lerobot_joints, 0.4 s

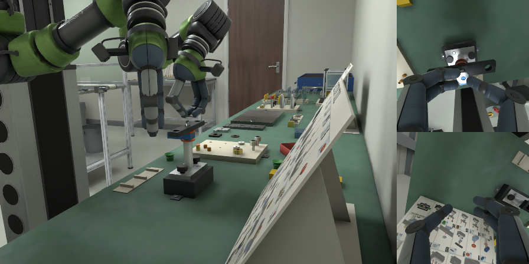R joints -6 -6 122 -36 -95 -124, 439 -249 212, 0 0 -100, -50 87 0, 38, tips 0 -28 145, 12 27 147, -12 27 147. L joints -25 1 107 44 -99 111, 394 -18 177, -7 -5 -100, -27 -96 6, 11, tips 0 15 129, 12 -13 131, -12 -14 131. Torso joints 816. Base. Camera 711 -693 313, -39 89 -23, 92 39 -3
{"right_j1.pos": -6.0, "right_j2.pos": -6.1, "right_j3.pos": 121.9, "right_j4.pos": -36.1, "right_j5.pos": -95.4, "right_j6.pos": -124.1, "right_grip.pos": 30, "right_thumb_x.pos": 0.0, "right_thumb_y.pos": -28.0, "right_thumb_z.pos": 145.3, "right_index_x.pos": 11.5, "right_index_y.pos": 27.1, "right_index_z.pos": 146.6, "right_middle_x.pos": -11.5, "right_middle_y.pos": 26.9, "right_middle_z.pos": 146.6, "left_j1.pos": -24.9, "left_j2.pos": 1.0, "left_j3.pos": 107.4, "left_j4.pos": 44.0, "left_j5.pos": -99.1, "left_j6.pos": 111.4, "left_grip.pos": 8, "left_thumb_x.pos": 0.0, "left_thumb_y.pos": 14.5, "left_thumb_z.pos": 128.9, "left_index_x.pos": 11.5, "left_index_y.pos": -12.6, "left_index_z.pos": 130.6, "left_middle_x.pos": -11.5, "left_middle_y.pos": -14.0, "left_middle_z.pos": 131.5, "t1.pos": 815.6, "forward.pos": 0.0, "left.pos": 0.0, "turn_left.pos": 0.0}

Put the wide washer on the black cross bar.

{"right_j1.pos": -6.0, "right_j2.pos": -6.1, "right_j3.pos": 121.9, "right_j4.pos": -36.1, "right_j5.pos": -95.4, "right_j6.pos": -124.1, "right_grip.pos": 30, "right_thumb_x.pos": 0.0, "right_thumb_y.pos": -28.2, "right_thumb_z.pos": 145.8, "right_index_x.pos": 11.5, "right_index_y.pos": 26.7, "right_index_z.pos": 146.3, "right_middle_x.pos": -11.5, "right_middle_y.pos": 26.8, "right_middle_z.pos": 146.6, "left_j1.pos": -24.9, "left_j2.pos": 0.7, "left_j3.pos": 107.3, "left_j4.pos": 43.4, "left_j5.pos": -98.2, "left_j6.pos": 110.9, "left_grip.pos": 0, "left_thumb_x.pos": 0.0, "left_thumb_y.pos": 10.0, "left_thumb_z.pos": 126.4, "left_index_x.pos": 11.5, "left_index_y.pos": -9.5, "left_index_z.pos": 129.1, "left_middle_x.pos": -11.5, "left_middle_y.pos": -10.2, "left_middle_z.pos": 129.4, "t1.pos": 815.6, "forward.pos": 0.0, "left.pos": 0.0, "turn_left.pos": 0.0}
